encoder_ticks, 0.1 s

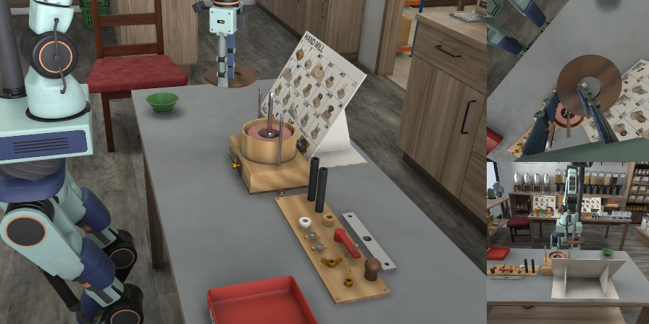R joints -19 13 -18 111 5 57 28, 451 24 1047, 0 1 -100, 49 87 1, 46. Torso joints 372. Base. Camera 146 -1240 1521, 24 84 -49, 97 -26 2
1834,2195,1844,3312,2106,2692,2368,46,372,0,0,2048

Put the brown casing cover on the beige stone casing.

1881,2207,1825,3234,2109,2759,2307,37,372,0,0,2048
